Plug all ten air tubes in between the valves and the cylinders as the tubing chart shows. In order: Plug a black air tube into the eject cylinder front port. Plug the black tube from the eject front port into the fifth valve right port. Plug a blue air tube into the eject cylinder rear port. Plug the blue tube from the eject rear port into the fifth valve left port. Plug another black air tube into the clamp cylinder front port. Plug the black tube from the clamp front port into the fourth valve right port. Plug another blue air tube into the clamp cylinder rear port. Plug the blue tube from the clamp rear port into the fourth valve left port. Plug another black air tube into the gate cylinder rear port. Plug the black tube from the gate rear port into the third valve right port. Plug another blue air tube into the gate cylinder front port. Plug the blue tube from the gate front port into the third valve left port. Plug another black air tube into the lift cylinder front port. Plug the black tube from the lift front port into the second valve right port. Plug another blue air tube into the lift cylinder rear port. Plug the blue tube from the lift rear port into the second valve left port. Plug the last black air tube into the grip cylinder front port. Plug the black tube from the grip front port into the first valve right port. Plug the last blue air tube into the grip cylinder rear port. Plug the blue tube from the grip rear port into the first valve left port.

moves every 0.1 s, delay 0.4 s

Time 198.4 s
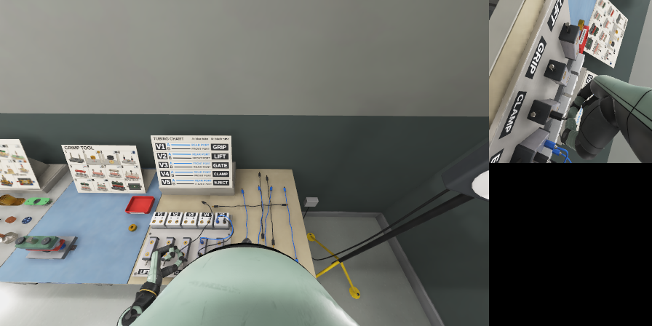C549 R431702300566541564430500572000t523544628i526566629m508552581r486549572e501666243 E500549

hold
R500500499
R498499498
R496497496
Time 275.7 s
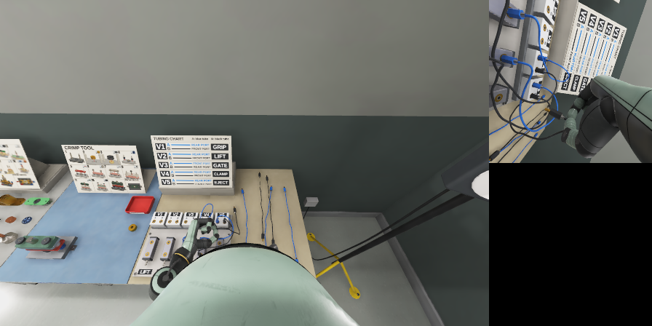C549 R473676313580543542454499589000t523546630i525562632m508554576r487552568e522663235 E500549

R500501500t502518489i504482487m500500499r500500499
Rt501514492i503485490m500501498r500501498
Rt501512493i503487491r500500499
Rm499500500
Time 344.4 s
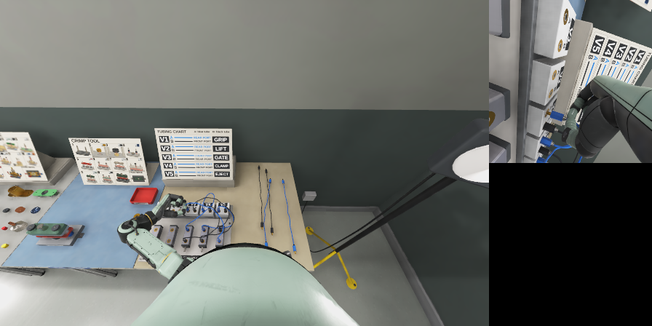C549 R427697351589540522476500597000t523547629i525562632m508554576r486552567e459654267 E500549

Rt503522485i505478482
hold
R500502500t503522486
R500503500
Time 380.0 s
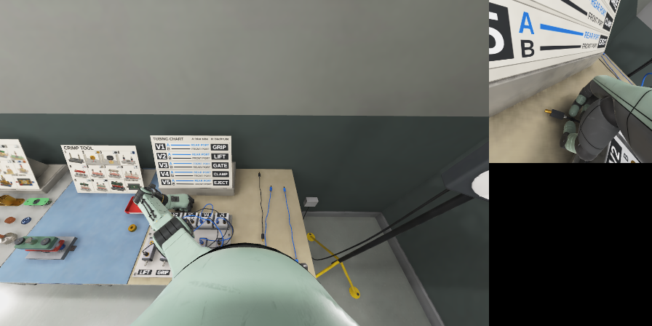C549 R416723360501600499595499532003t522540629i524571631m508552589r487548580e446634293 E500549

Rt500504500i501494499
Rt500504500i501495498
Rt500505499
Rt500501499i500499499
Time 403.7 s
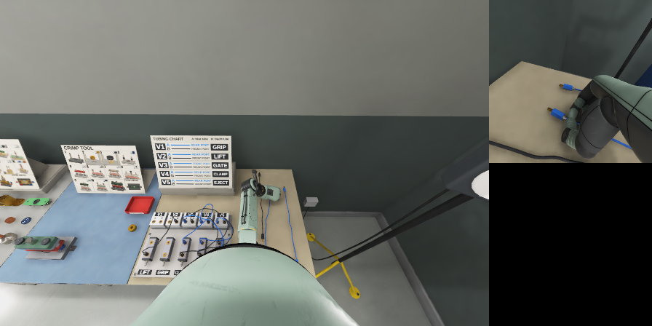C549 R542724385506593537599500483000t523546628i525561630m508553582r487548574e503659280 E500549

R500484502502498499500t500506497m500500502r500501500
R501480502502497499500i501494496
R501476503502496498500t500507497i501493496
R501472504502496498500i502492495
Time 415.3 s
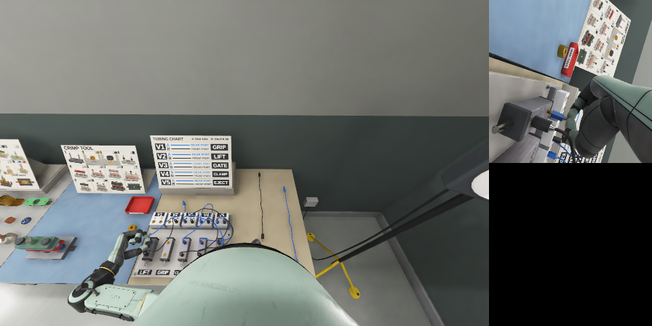C549 R391701314571541557437499578000t522546630i525562631m508554576r487552567e453654249 E500549

hold
Rt504523485
hold
hold
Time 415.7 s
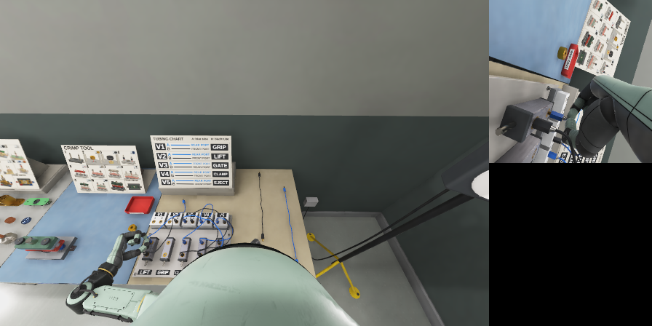C549 R390701313571541557437499578000t522547629i525562631m508554576r487552567e453654248 E500549

R500503500
R500505500
R500508499
R501510499
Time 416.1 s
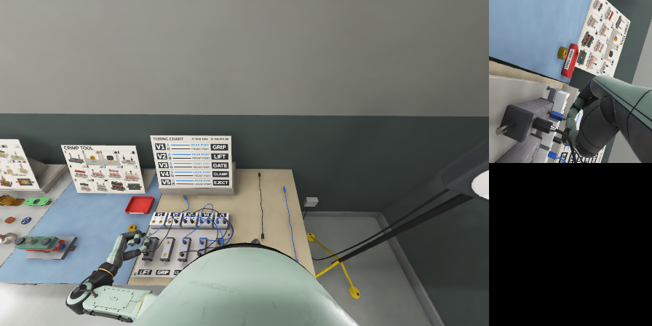C549 R390701313571541557437499578000t523547629i525562631m508554576r487552567e453654248 E500549

R501510499
R501509500
R500505500
R501503500
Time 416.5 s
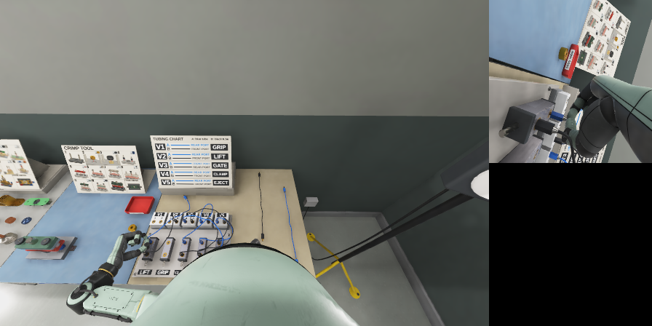C549 R389702313571541557437499578000t522547629i525562631m508554576r487552567e452653249 E500549

R501501500
R500499500
hold
hold
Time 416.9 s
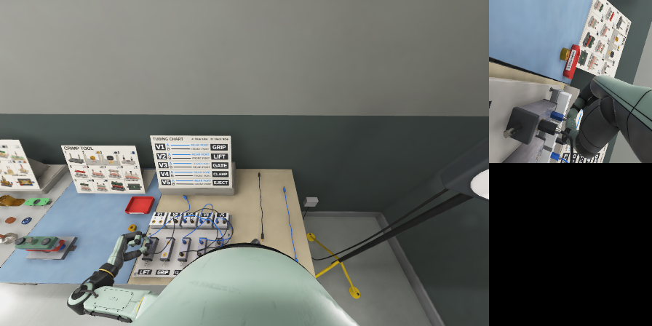C548 R389703313571541557437499578000t522546629i525562631m508554576r487552567e451653249 E500549

Rt503522486i505479484
Rt503518489i504483487m500501499r500501499
Rt502514492i503486491m500501498
Rt502513493i503487492
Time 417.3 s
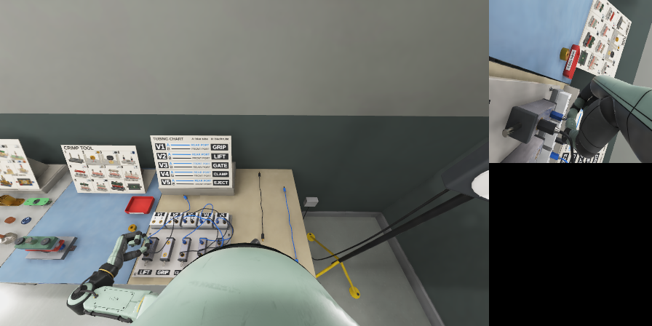C549 R390702313571541557437500578000t522546629i525562631m508554576r487552567e452654248 E500549

Rt501510494i502491493m500500501r500499501
Rt500501497i500502497m500498508r500497507
Rt500492499i499512499m500499509r500498509
Rt500490500i498514500m499499512r500497510
Rt500489501i498512501r500498508
Rt500492500i499505500m500500506r500499505
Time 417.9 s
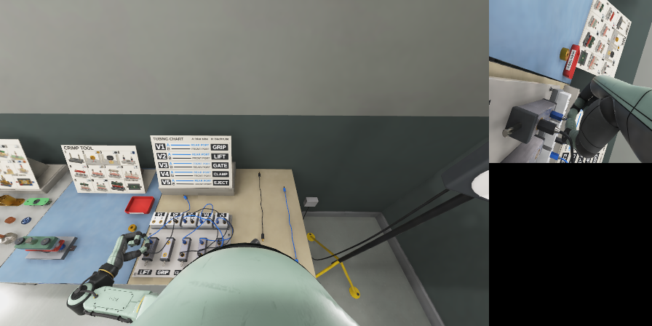C549 R390703313571541557437500578000t522546629i525562632m508555574r487552566e452653248 E500549

Rt500495500m500500502
Rm500500501
hold
Rt500500501
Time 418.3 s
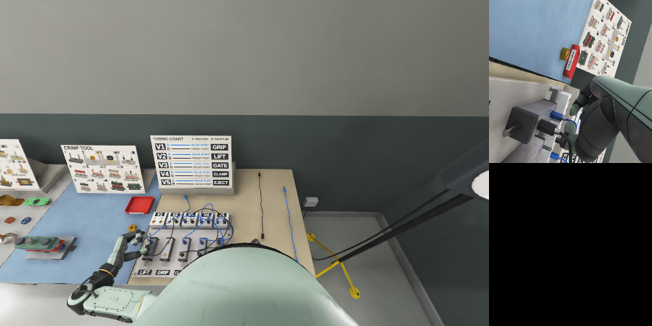C549 R390703313571541557437500578007t522538628i524575631m508553587r487548578e452653248 E500549

R499499499
R497497497
R494494494t501501500
R490491491
R488484490500500501500t501501500
R487477490500501502500t500501500
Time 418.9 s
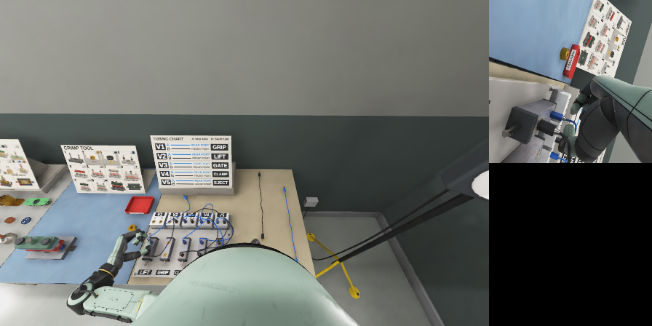C549 R390702313571541557437500578012t522534629i523577630m508553589r487549580e452653248 E500549

R491475492500501505500
R495475495500501508500
R499478498500502512500
R500481500500503515500
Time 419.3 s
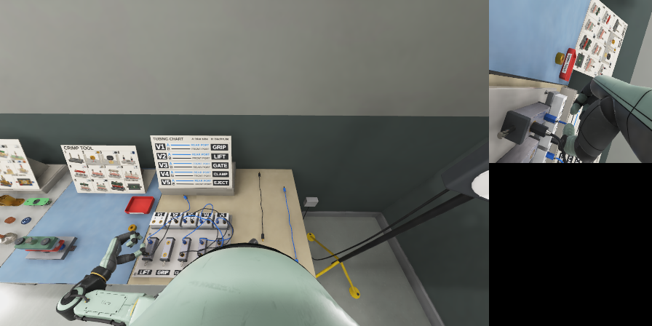C549 R386698309571541557437499578011t523535629i523577630m508553589r487549580e450652247 E500549

R501483501500504517500
R501484500500504517500
R503485502500505517500
R505488506500506516500
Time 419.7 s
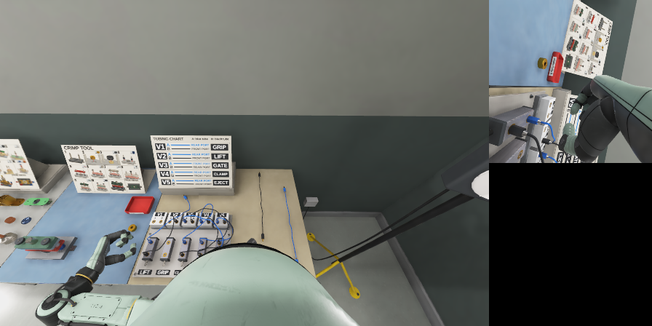C549 R383688307566550556439491579010t523536629i523577630m508553589r487549580e451653246 E500549

R507491511500507515500
R510494516499508515500
R512497519499510515500
R513498521499511514500
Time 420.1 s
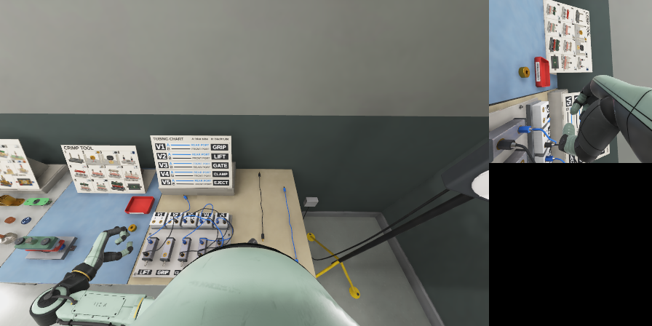C549 R383681307553567552449477583010t523536629i523577630m508553589r487549580e456655246 E500549

R514499522500511513500
R513500522500511513500
R513499522500511513500
R514499523500512513500
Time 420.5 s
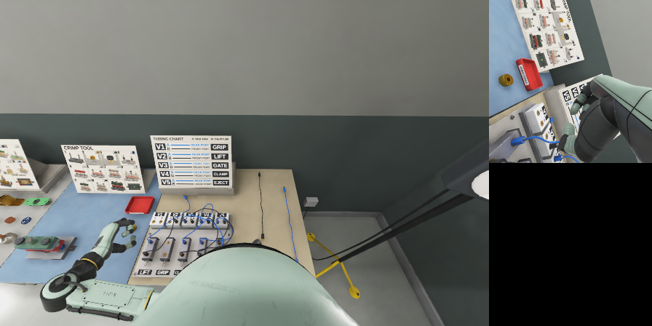C549 R386679313542579545467468588010t523536629i523577630m508553589r487549580e460657249 E500549

R514499523500512513500
R513499522500512513500
R513499522501512513500
R514499523501512513500
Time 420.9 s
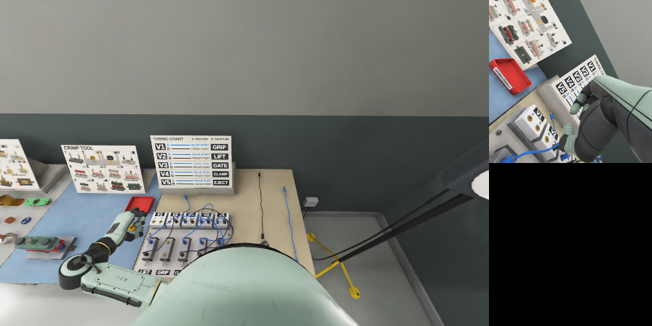C549 R392679323532587538489464593010t523536629i523577630m508553589r487549580e463658252 E500549

R514499523501512512500
R514498524501513512500
R514498523501513512500
R514499523502513512500
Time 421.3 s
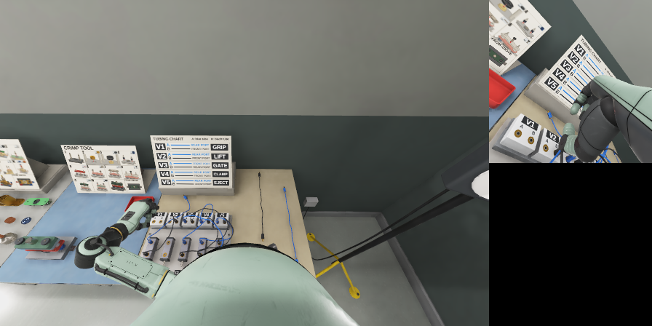C549 R397679333519592533515464592010t523536629i523577630m508553589r487549580e464658256 E500549

R514499523502513512500
R514499523502513511500
R515499523502514511500
R515500523502514511500
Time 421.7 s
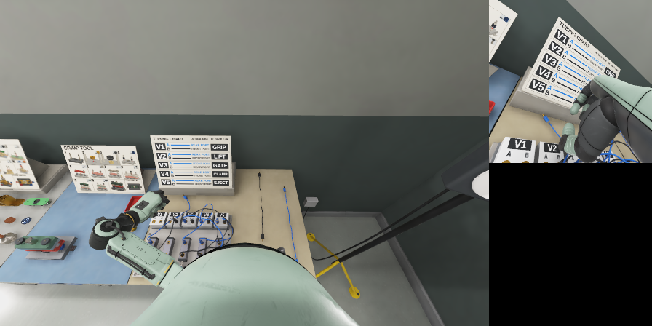C549 R403678343508595531539468586010t523536629i523577630m508553589r487549580e465658260 E500549

R514499524502514511500
R514498524502514511500
R513501523502514510500
R512505521501514510500
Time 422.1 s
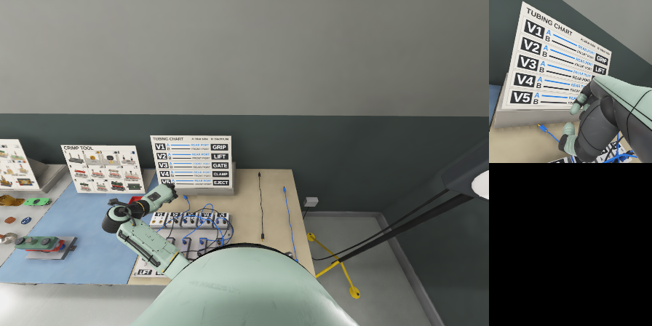C549 R409678354497594534561475575010t523536629i523577630m508553589r487549580e466657265 E500549

R510513517500514509500
R507524512499515508500
R503534507498515506500
R500541503496514504500
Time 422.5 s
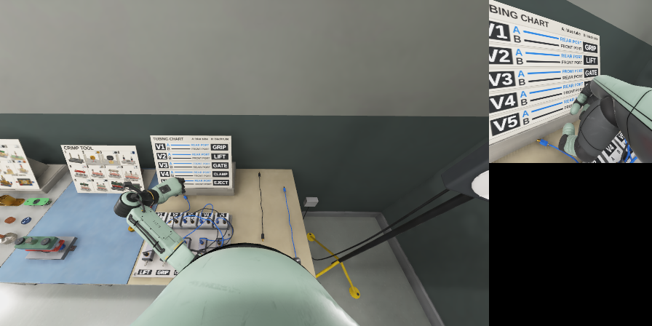C549 R415678364489592538579485559010t523536629i523577630m508553589r487549580e465655271 E500549

R500544501496511502500
R500542500497508501500
R501536499498504500500
R501529499499501500500
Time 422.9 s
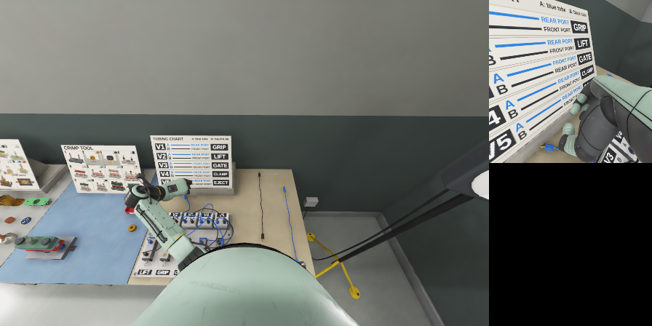C549 R418688370486591540592497539010t523536629i523577630m508553589r487549580e463653276 E500549

R500521499
R500513500
R500507500
hold
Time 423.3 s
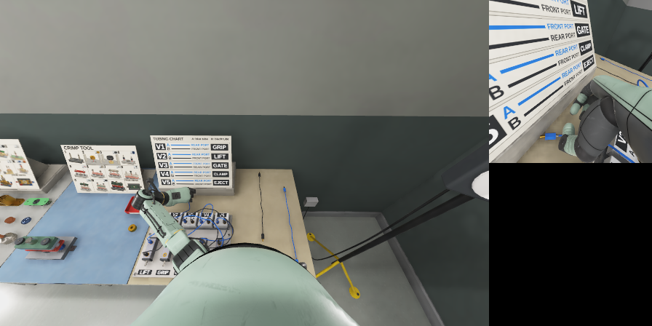C549 R418707370490592537596500527010t523536629i523577630m508553589r487549580e460649280 E500549

hold
R499505501
R498512502
R497516503499500500500
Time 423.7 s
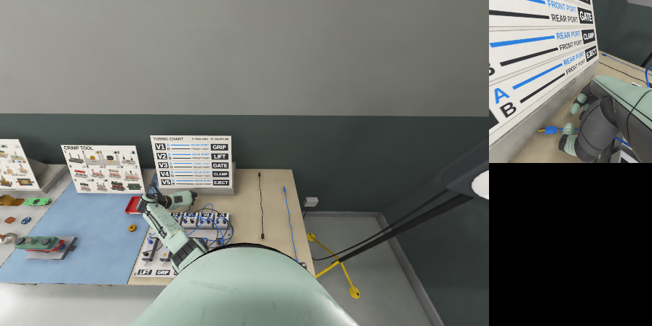C549 R418714370490592537596500527010t523536629i523577630m508553589r487549580e459649280 E500549

R497517503
R498514502
R500511500
R500507500500500500500
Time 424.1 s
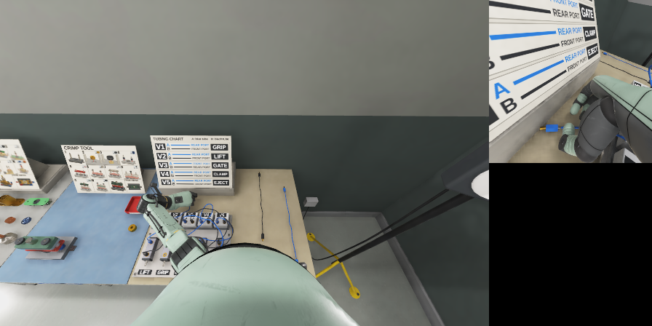C549 R418717371490592537596500527010t523536629i523577630m508553589r487549580e458648281 E500549

R500504500
R500502500
hold
R500501500
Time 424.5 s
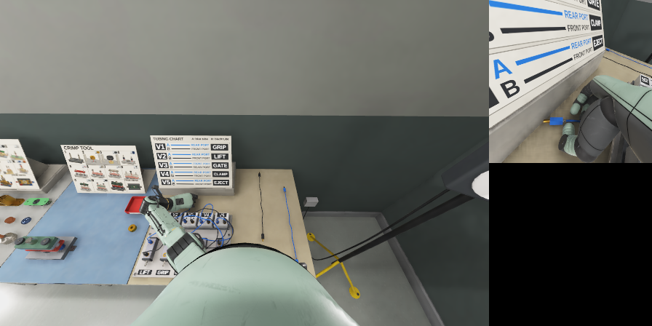C549 R417723371490593536596500527010t523536629i523577630m508553589r487549580e455645284 E500549

Rt499501500
Ri500498500
Rt499504500i500495500
R500501499i501495500
Rt500503500i501495500
Rt500502500i501495500
Ri500495500
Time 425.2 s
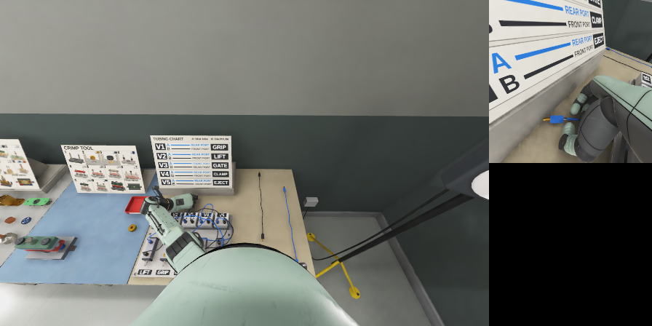C549 R417724372490593536596500527009t523537628i523576630m508553589r487549580e454645284 E500549

Rt499502500i500495500
Rt499503500i500495500
Rt500504500i501495500
R500500500t500504501i501495500
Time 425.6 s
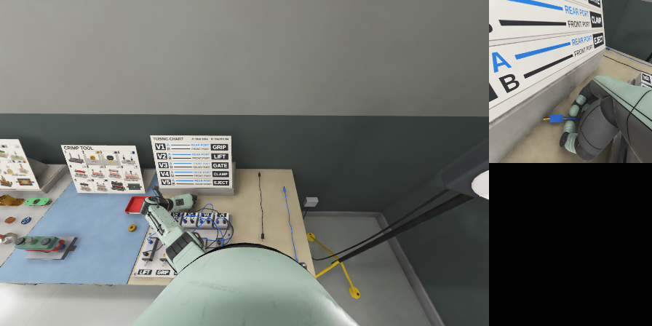C549 R417724371490593536596500527002t523540628i525570631m508553589r487549580e454645284 E500549

Rt500504501i501495499
Rt500504500
R500500501t500500499i500498499
Rt501509495i502490494m500500498r500500498
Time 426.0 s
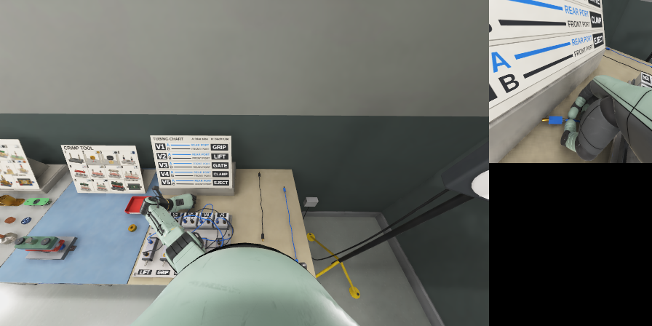C549 R417724371490593536596500527000t522543628i525564631m508553589r487549580e454645284 E500549

Rt502517490i504483488m500500496r500500496
Rt503523486i504478484
Rt502521487i503481485m500500496r500500496
Rt502518490i504484489m500500496r500500497
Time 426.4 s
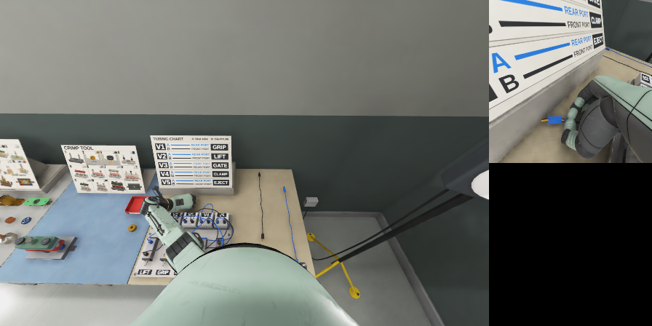C549 R417724371490593536596500527000t523545629i525563632m508553589r487549580e455645284 E500549

R500499499t501514493i503488492m500500496r500500497
R500497498t500511495i502490494m500500496r500500497
R500495497m500500496r500501497
R500492495r500501497
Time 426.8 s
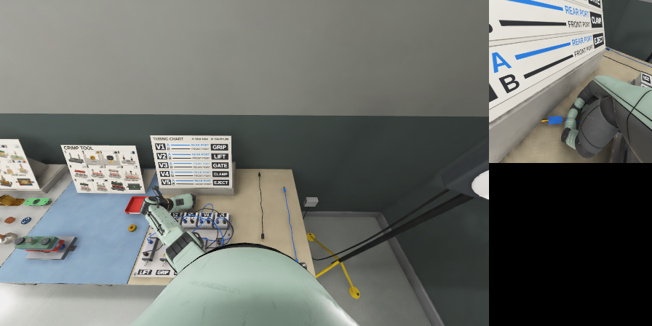C549 R417724371490593536596500527000t523546628i526560630m508553585r487549576e455645284 E500549

R500488492m500500497r500501497
R500484489m500501497r500501497
R500479488t501514492i502487491
R500476489t501516491i503485490r500502498
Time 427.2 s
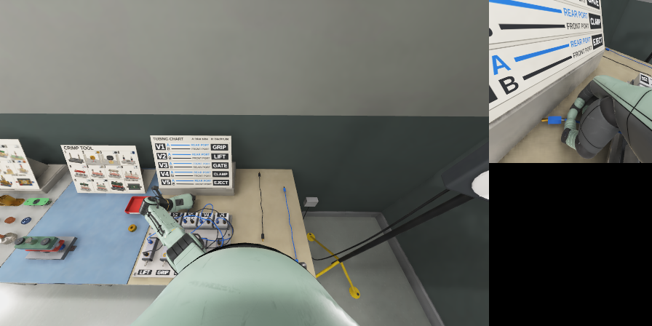C549 R417723371490593536596500527000t523546629i526561631m508553580r487549572e455646283 E500549

R500475492t501519489i503483488
R500479496t502521488i504482486
R500485499t503523486i505480484
R500491500
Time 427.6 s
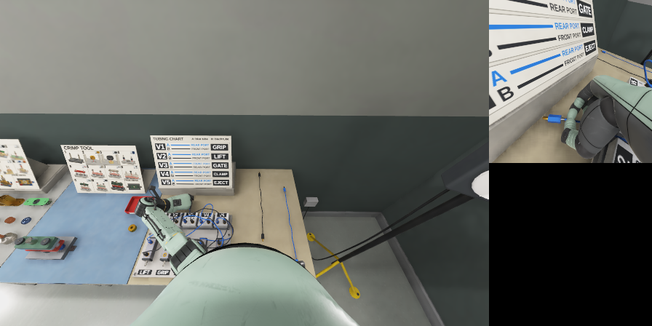C549 R417716366490593536596500527000t523546629i526561631m508554576r487550568e459650278 E500549

Rt502518489i504483487m500501499
Rt501514492i503486491m500501498r500501498
Rt501511494i503489493r500501499
Rm500499500
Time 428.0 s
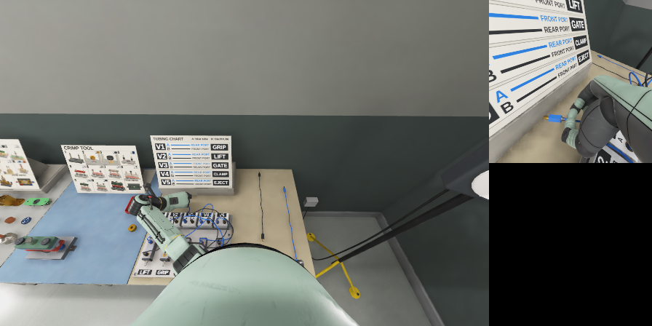C549 R417706364490593536596500527000t523547629i525561631m508554576r487552567e460651276 E500549

Rr500499501
Ri503488492
Rm500500501
hold
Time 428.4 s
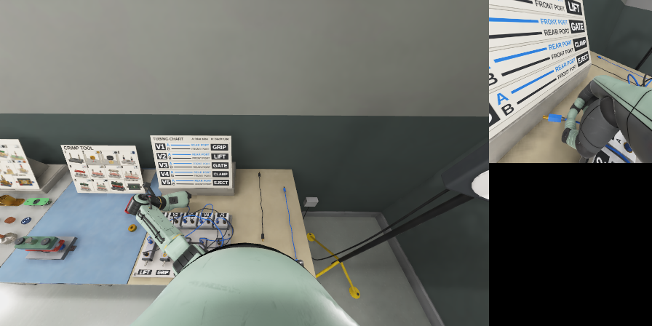C549 R417706364490593536596500527000t522546630i525561631m508555574r487553566e460651276 E500549

R500499500
R500497500500499499500
R499495499499496498500
R499491498499492496500
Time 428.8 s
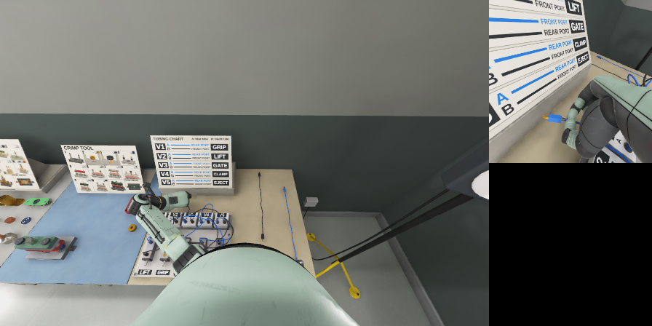C549 R417706364490593536596500527000t522545630i525561631m508554575r487552567e460651276 E500549

R500487498499490495500
R499484497499487493500t502514492i503487491
R498482497499485492500t502516490i503485489
R498482496499486491500t503518489i504483488
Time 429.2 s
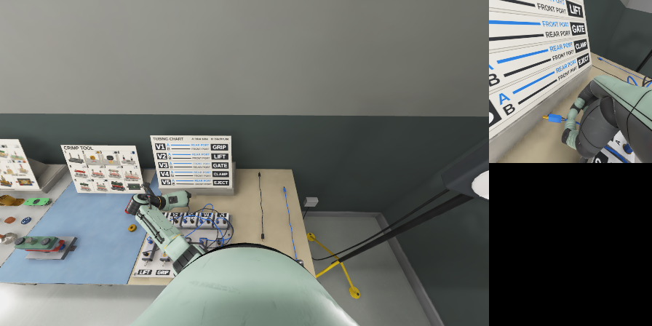C549 R416704364490593535595499530000t522545630i525561631m508554575r487552567e460651276 E500549

R499482496499486490500t503521488i504481486
R498482497498486490500t503523486i504480484
R498482497498487489500t503524484i505478482
R498482496498487489500
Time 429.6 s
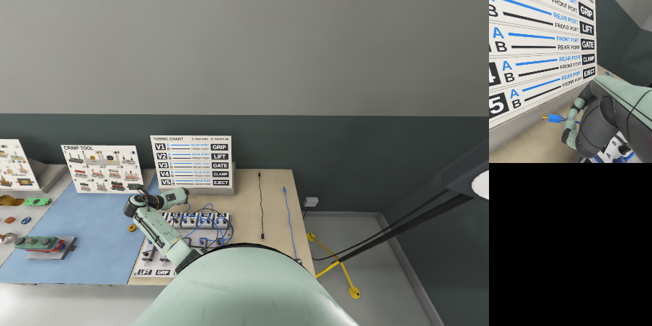C549 R416698363493595532587490548000t522546630i525561631m508554575r487552567e463653273 E500549

R498484494498487489500
R497486493498487488500
R496489491498488488500
R494491489498488488500
